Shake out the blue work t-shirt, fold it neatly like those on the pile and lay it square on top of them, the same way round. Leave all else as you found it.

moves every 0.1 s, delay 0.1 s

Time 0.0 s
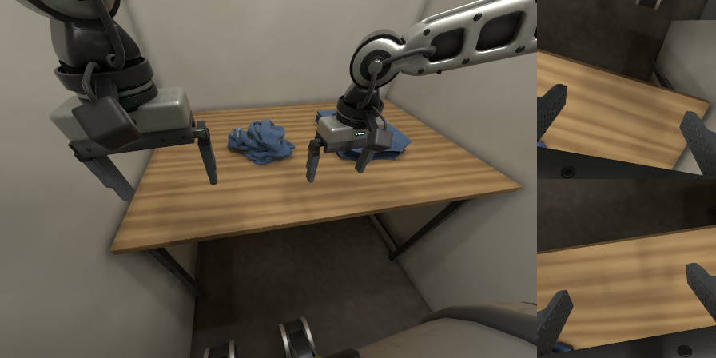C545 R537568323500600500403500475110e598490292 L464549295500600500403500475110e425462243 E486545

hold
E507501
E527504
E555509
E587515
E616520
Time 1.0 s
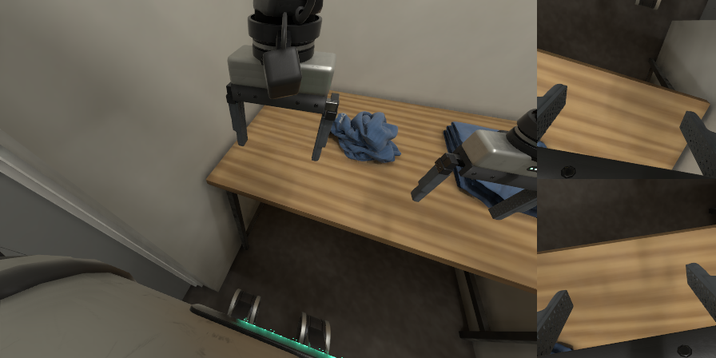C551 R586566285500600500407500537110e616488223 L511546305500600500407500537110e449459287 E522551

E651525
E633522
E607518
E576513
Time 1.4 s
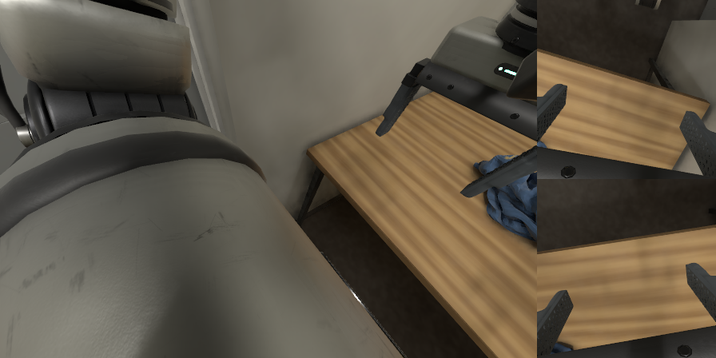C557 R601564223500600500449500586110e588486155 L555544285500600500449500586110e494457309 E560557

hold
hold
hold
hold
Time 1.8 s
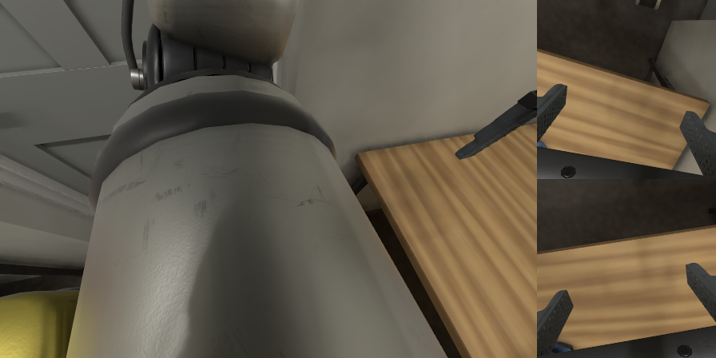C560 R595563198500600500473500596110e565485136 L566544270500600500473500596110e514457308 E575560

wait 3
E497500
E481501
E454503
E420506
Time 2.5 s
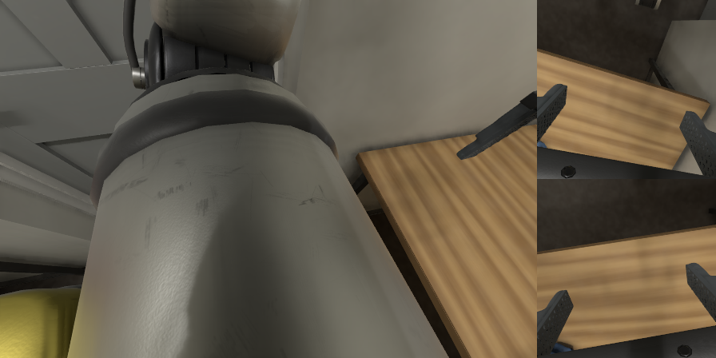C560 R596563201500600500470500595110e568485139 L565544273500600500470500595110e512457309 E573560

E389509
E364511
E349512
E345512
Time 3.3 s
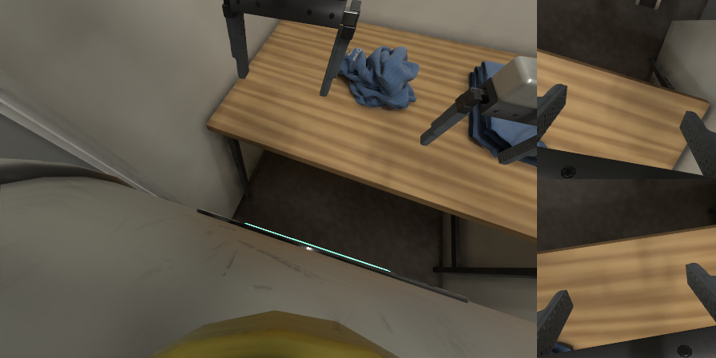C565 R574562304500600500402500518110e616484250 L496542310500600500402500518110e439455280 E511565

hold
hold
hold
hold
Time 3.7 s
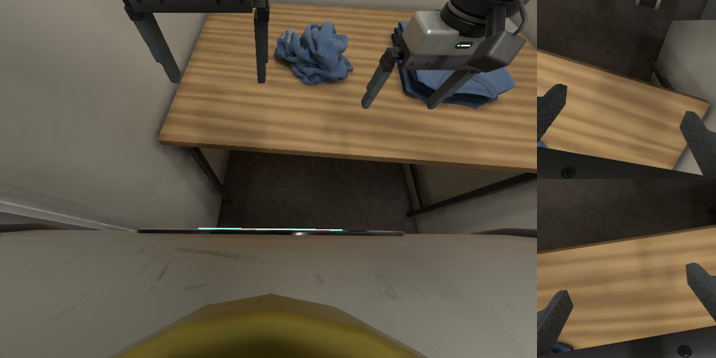C566 R560561317500600500400500500110e611484271 L482542309500600500400500500110e432455268 E500566

hold
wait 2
R500498500 L500498500
R500493500e500493500 L500493500e500493500
R500486500e500485500 L500486500e500485500
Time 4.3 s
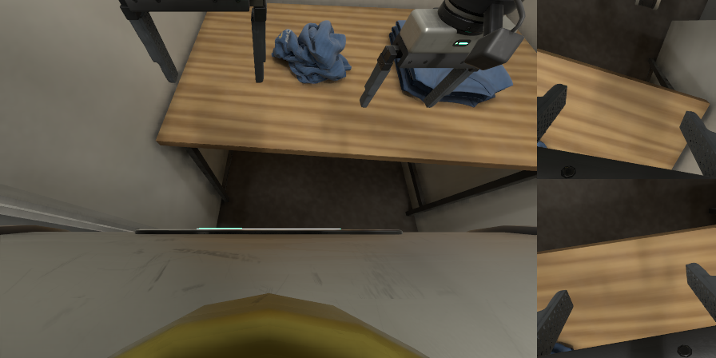C566 R560561317500600500400500500110e611484271 L482542309500600500400500500110e431455268 E500566

R500480500e500480500 L500480500e500480500
R500475500e500478499 L500475500e499479499
R500474500e500478499 L500474500e499478499
R500476500e500478499 L500476500e499478499
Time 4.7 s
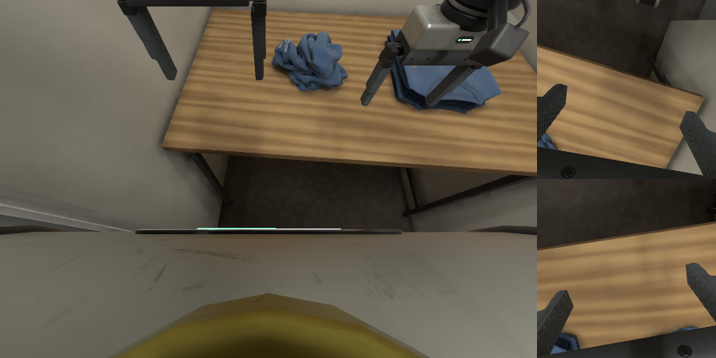C566 R560560317500600500400500500110e611484271 L482540309500600500400500500110e431456268 E500566

R500479500e500479500 L500479500e500479500
R500480500e500479500 L500480500e500479500
R500480500e500479501 L500480500e500479501
R500478500e500478500 L500478500e500479500
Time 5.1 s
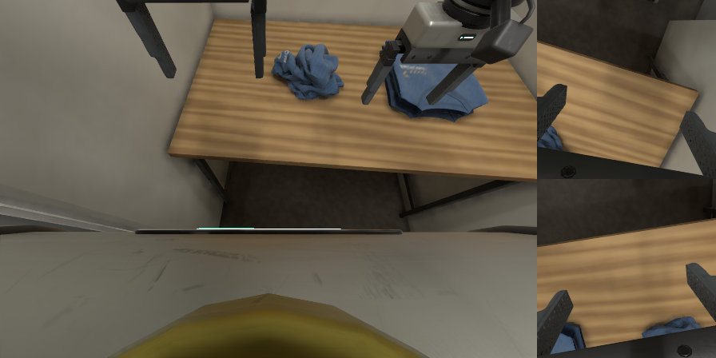C566 R560560317500600500400500500110e611483271 L482540309500600500400500500110e431455268 E500566

R500479500e500479500 L500479500e500479500
R500480500e500479500 L500480500e500479500
R500482500e500480501 L500482500e501479501
R500485500e500480502 L500485500e502479502
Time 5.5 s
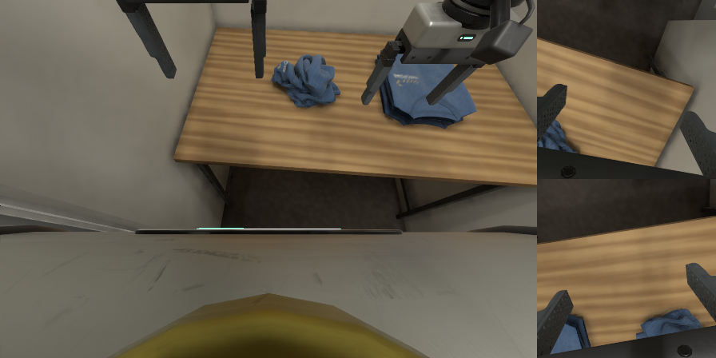C566 R560560317500600500400500500110e611484271 L482540309500600500400500500110e431456268 E500566

R500492500e500487502 L500492500e502487502
hold
R500500500
hold
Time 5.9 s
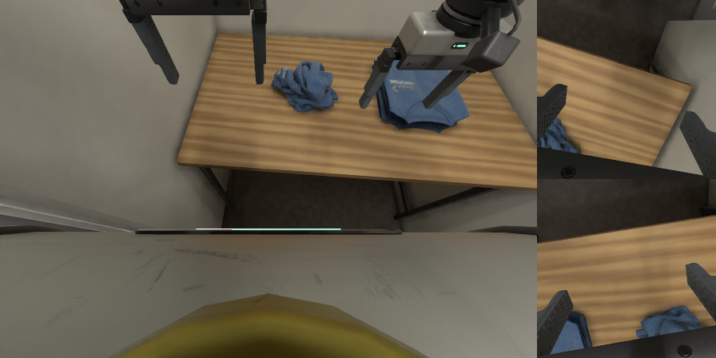C566 R560562317500600500400500500110e611484271 L482542309500600500400500500110e432455268 E500566

hold
hold
B502500495
B506500481
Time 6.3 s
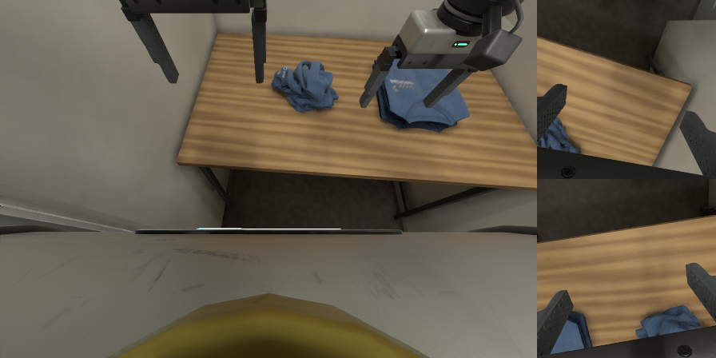C566 R560561317500600500400500500110e611484272 L482542309500600500400500500110e432455268 E500566

B512500463
B518499448
R502501500 L501500501 B521499438
B522499434
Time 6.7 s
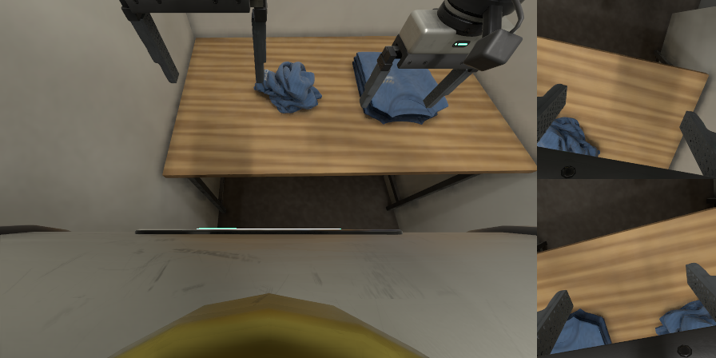C566 R560561317500600500400500500110e610484273 L482542309500600500400500500110e431455266 E500566

B521499437
B518499446
B513499460
R499499500 B507499477
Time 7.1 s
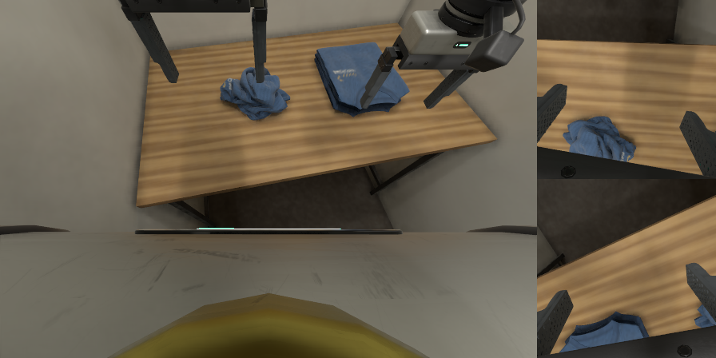C566 R560562317500600500400500500110e611484271 L482542309500600500400500500110e432455268 E500566

B502500490
R498499500 B501500491
B503500481
R501500500 B505500469
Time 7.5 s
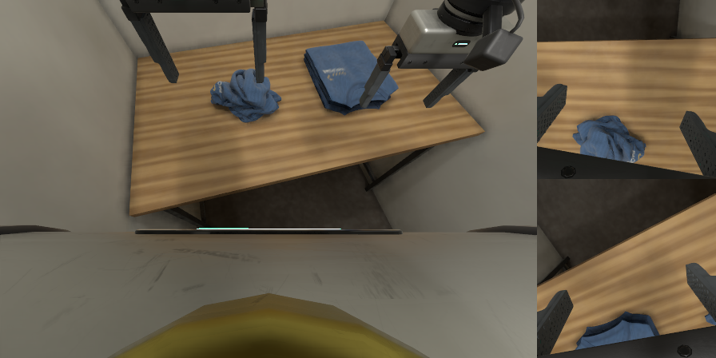C566 R560561317500600500400500500110e611484272 L482542309500600500400500500110e432455268 E500566

B506500458
B508500449
B509499440
B510499433
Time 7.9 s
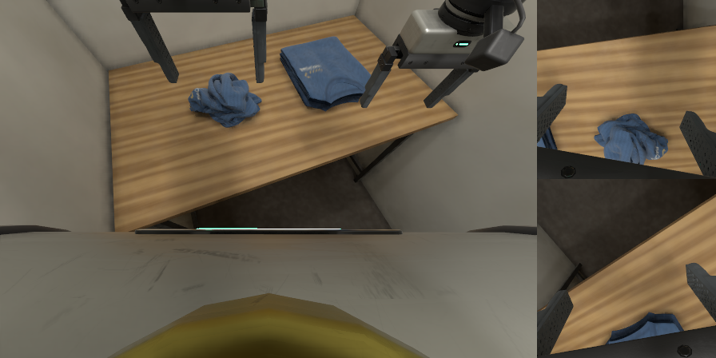C566 R560561317500600500400500500110e611484271 L482542309500600500400500500110e432455268 E500566

R501501500 B511499427
L501500500 B512500423
B512499421
B512499420
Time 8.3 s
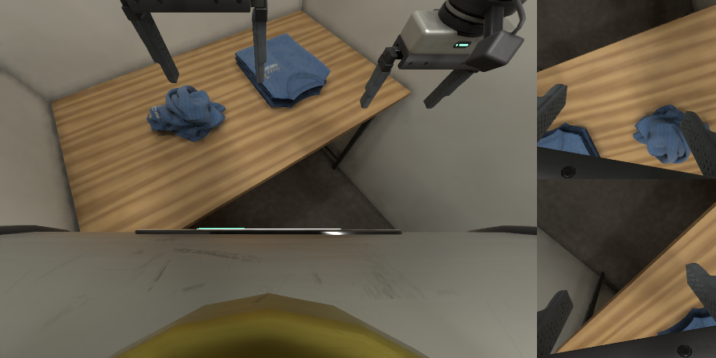C566 R560561317500600500400500500110e610484274 L482542309500600500400500500110e431455266 E500566

B512499419
B512499420
R500499500 B511499424
B510499430
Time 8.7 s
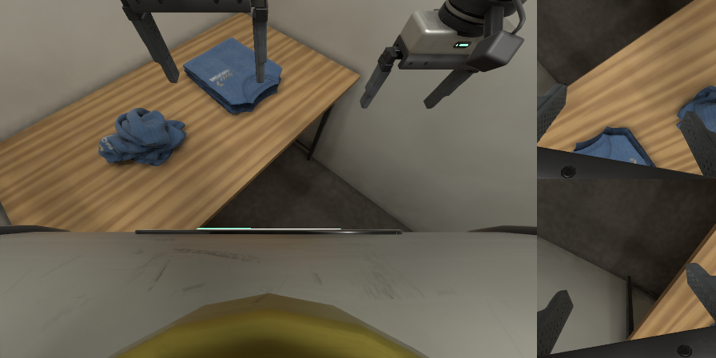C566 R560561317500600500400500500110e611484271 L482542309500600500400500500110e432455268 E500566

B510500436
B509500443
B507500451
R499500500 B506500460
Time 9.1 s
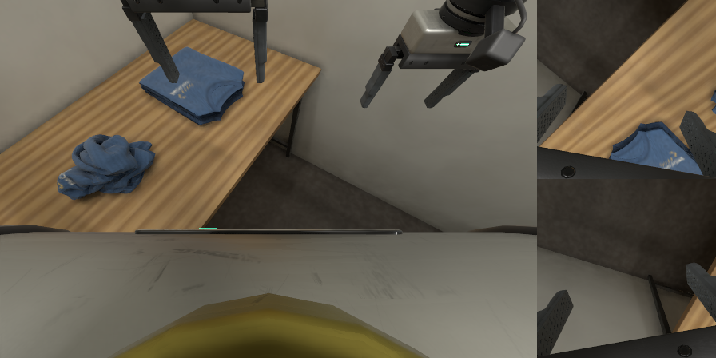C566 R560561317500600500400500500110e610484272 L482542309500600500400500500110e431455267 E500566

B504500471
L499500499 B503500482
B501500492
R499500500 B501500498
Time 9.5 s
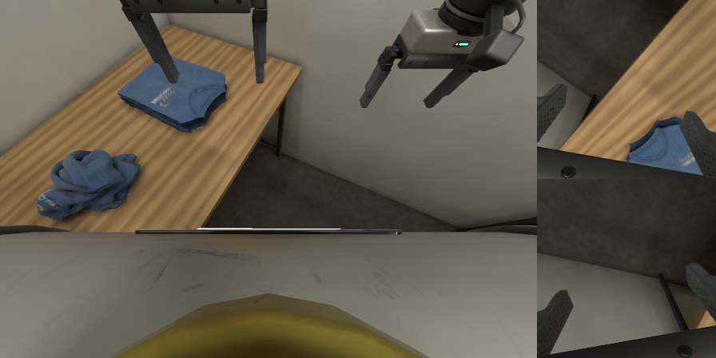C566 R560561317500600500400500500110e611484271 L482542308500600500400500500110e432455268 E500566

B502500501
B504500501
B505500500
B506500499
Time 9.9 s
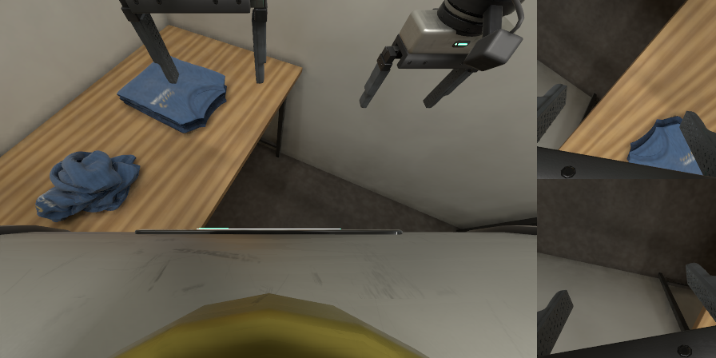C566 R560561317500600500400500500110e611483271 L482542308500600500400500500110e432455268 E500566

B508500500
B509500500
L499500501 B509500500
B510500500
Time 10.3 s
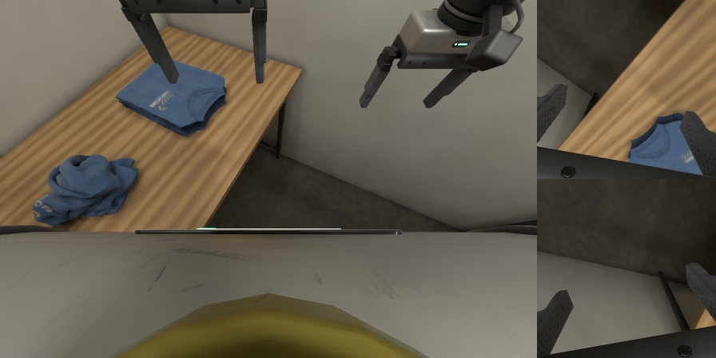C566 R560561317500600500400500500110e611483271 L482542308500600500400500500110e432455268 E500566

B511500500
B511500500
B510500500
B510500500
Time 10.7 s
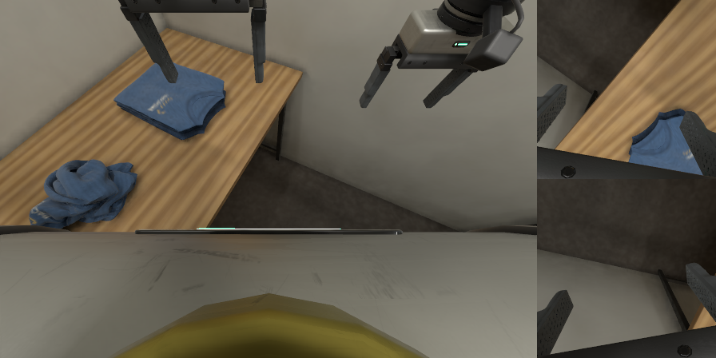C566 R560561317500600500400500500110e611483271 L482542309500600500400500500110e431455268 E500566

B509500500
B509500500
B508500500
B507500500
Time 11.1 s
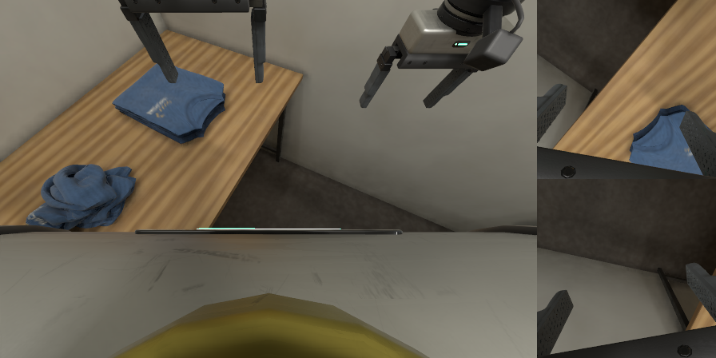C566 R560561317500600500400500500110e611483271 L482542309500600500400500500110e431455268 E500566

B506500500
R500500500 B504500500
B503500500
hold
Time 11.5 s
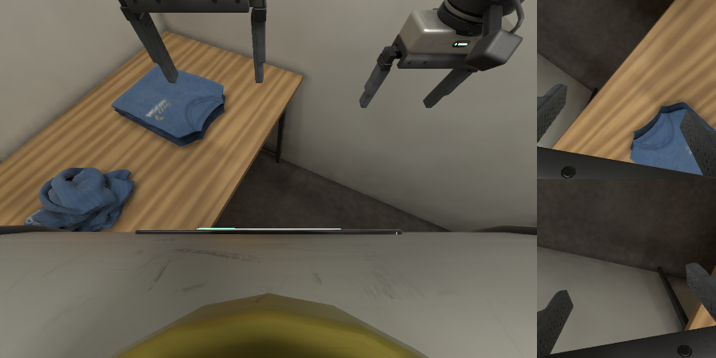C566 R560561317500600500400500500110e611483271 L482542309500600500400500500110e431455268 E500566

hold
hold
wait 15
E497494
E485476
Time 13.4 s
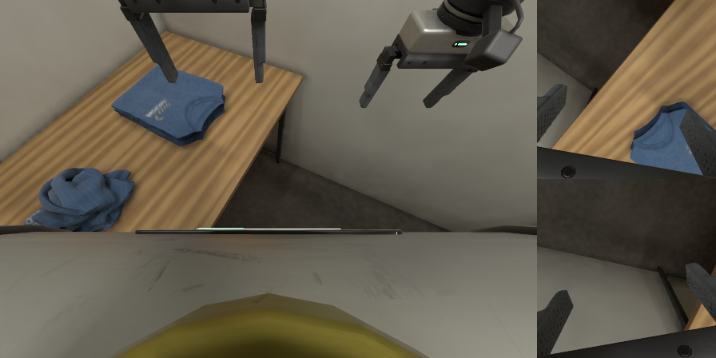C566 R560561317500600500400500500110e611483271 L482542309500600500400500500110e431455268 E500566

E470452
E460437
E464442
hold
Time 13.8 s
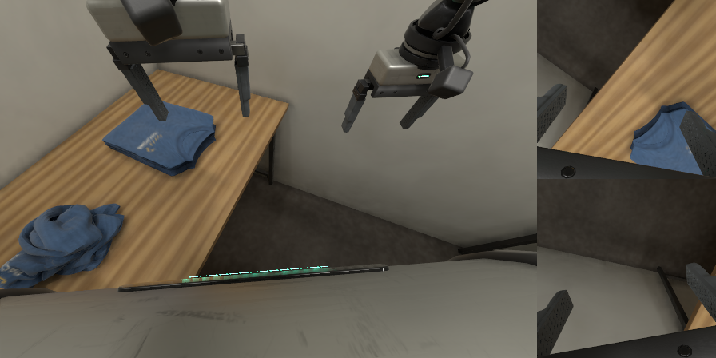C555 R549565320500600500401500488110e606487281 L473545302500600500401500488110e428458256 E493555

hold
hold
hold
hold
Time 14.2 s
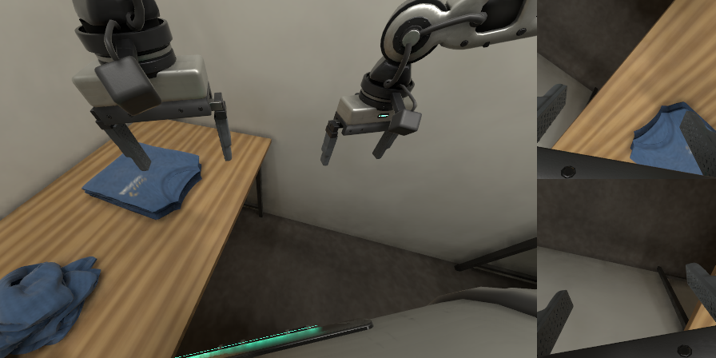C550 R544566321500600500402500482110e603488285 L469547299500600500402500482110e427460250 E490550

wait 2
B500500501
B500500504
B500500509
B500500513
B500500514
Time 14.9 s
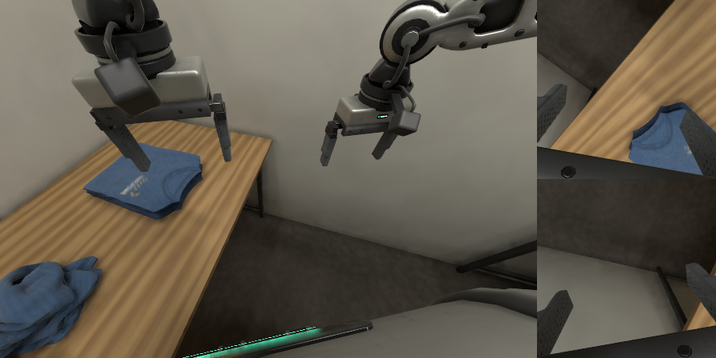C550 R544566321500600500402500482110e603488285 L469547299500600500402500482110e427460250 E490550

B500500512
B500500508
hold
hold
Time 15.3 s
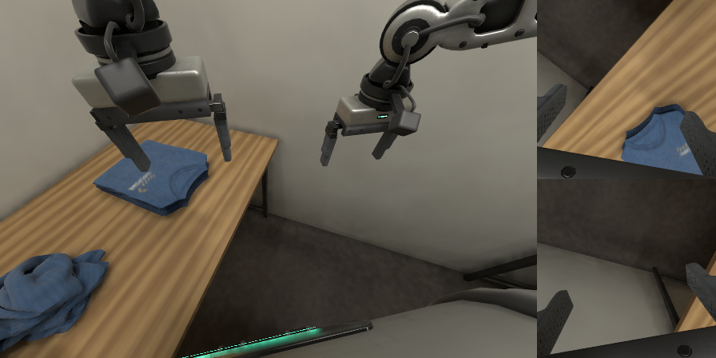C550 R544566321500600500402500482110e603488285 L469547299500600500402500482110e427460250 E490550

hold
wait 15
B500500494
B500500481
B500500465
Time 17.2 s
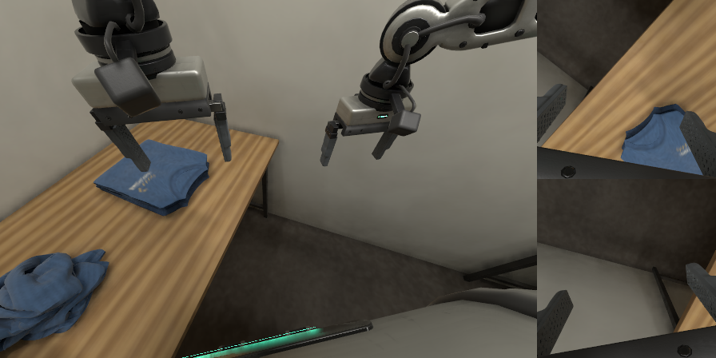C550 R544566321500600500402500482110e603488285 L469547299500600500402500482110e427460250 E490550

B500500450
R502500500 L501500500 B500500439
L501500500 B500500432
R501500499 B500500431
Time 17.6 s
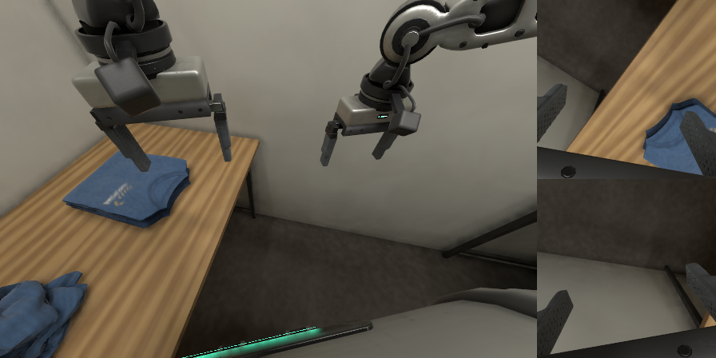C550 R545566321500600500402500482110e605489282 L470547299500600500402500482110e428460252 E490550

B500500434
L500500500 B500500442
B500500454
R499500501 B500500469
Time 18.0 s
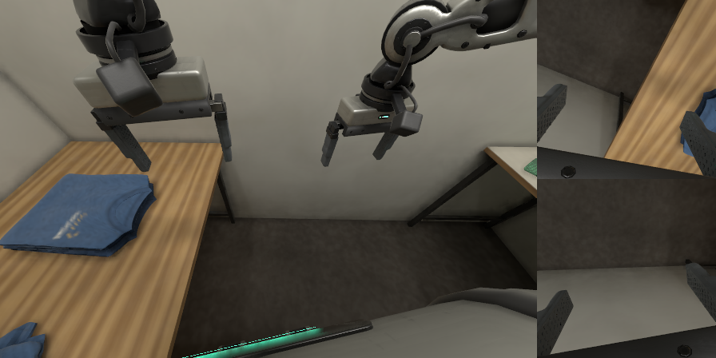C550 R545566321500600500402500482110e604489283 L470547299500600500402500482110e427460252 E490550

L499500500 B500500486
B501500490
R498500500 B503500480
R500500500 B505500462
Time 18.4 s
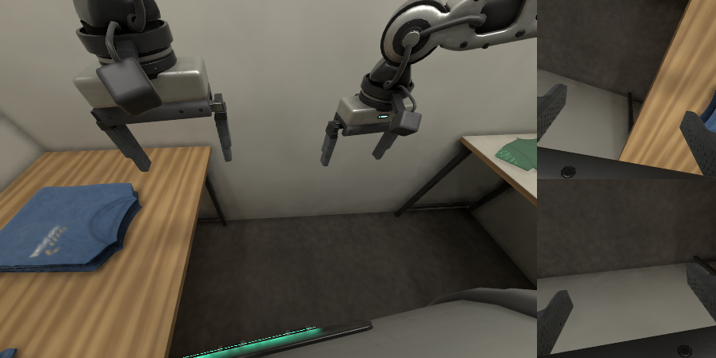C550 R545566321500600500402500482110e604488284 L470547299500600500402500482110e427460252 E490550

B506500447
B508499437
R501500499 B509499431
B509499429
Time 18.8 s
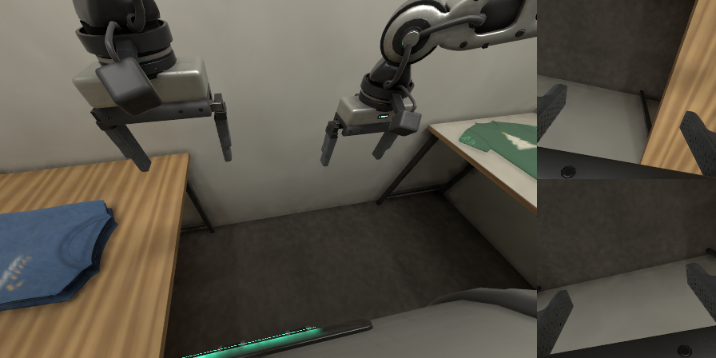C550 R545566321500600500402500482110e605489283 L470547299500600500402500482110e428460253 E490550

B508500432
B507500439
B506500451
L500500500 B505500465
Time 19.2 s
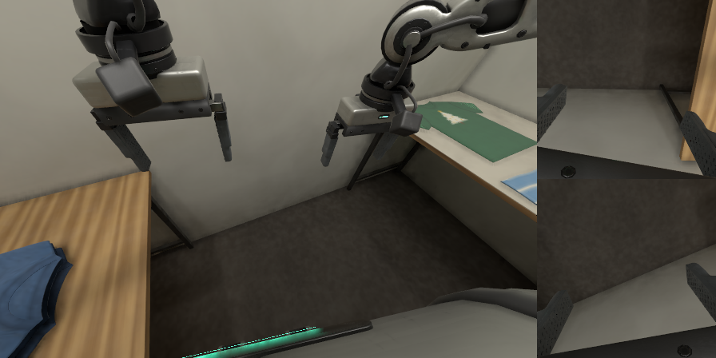C550 R545566321500600500402500482110e603489285 L470547299500600500402500482110e427460250 E490550

R499500500 B503500482
L499500500 B506500495
R498499500 B516500501
R499500502 B528500501
